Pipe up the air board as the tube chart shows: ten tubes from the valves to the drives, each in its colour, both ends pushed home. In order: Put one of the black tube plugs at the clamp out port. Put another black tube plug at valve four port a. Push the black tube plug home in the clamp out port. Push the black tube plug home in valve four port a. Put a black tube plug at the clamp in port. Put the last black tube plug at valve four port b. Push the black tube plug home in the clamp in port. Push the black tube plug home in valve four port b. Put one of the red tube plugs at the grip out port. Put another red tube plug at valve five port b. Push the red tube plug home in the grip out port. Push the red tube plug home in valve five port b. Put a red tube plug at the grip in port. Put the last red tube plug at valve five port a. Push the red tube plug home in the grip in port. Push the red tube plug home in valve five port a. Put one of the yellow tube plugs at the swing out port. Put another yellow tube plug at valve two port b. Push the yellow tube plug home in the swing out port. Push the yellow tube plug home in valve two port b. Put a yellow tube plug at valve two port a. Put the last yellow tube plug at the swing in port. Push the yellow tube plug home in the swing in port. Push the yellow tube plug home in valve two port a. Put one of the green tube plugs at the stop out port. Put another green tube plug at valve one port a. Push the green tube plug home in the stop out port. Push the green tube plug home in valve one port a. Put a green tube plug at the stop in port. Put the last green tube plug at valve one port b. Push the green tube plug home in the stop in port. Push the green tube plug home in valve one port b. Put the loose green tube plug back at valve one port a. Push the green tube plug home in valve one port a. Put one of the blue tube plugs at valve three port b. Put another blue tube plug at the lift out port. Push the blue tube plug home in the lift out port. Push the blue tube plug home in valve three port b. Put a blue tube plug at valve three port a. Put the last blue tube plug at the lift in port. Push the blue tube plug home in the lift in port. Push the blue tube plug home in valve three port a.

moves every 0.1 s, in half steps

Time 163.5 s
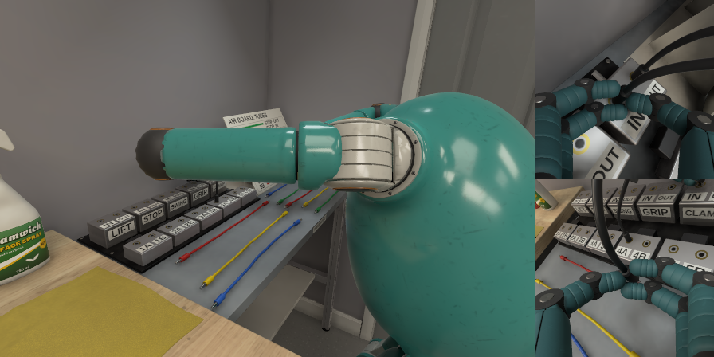C518 R495566469417550475495537593000t500492630i512512632m488503629e601527529 L448579495514561578594467509001t500510629i512487632m488495629e456529378

L500500500499504506500t500504500i500496500m500496500
L498496501495514519500t500505500i500496500m500495500
L497494502494526532500t500507500i500494499m500489501
L498492504494534544500t500505500i500498499m500490502
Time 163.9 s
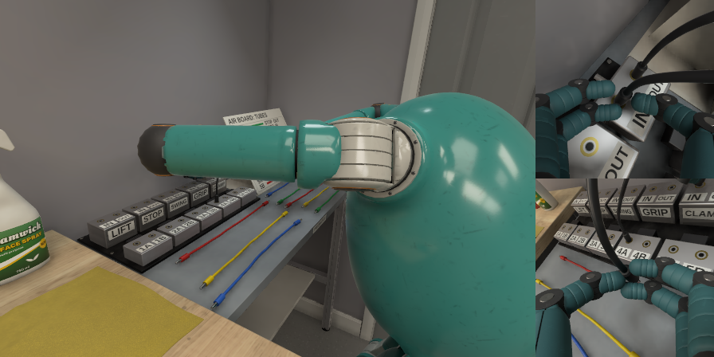C518 R495566469417550475495537593000t500492630i512512632m488503629e601527529 L447578495513565575598480500011t500515629i512483632m488490629e457527380

L500492504496538547500i500500499
L500494504499542548500m500498501
L500496504502542546500e502492511
L503498505504534537500i500501500
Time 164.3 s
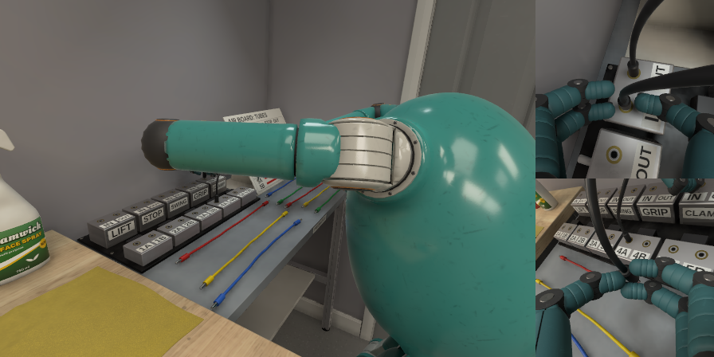C518 R495566469417550475495537593000t500492630i512512632m488503629e601527529 L447577496511570570593518468017t500518629i512483631m488484631e457526383

L502500503504524528500t500495500i500505500m500504500
L501500502502512515500i500505500m500505500
Lt500495500i500506500m500505500
Lt500496500i500506500m500505500
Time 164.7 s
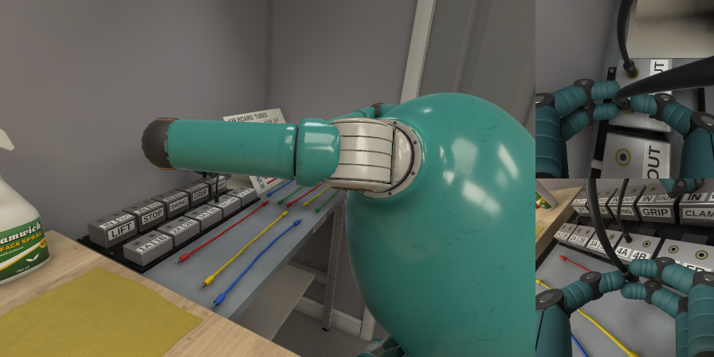C518 R495566469417550475495537593000t500492630i512512632m488503629e601527529 L448577496510570570588527461008t500513630i512488631m488488631e457525383

L500500500t500499500i500506500m500505500
Lt500502500i500506500m500500499
Lt500498498i500502498m500503498
Lt500490494i500507495m500509495
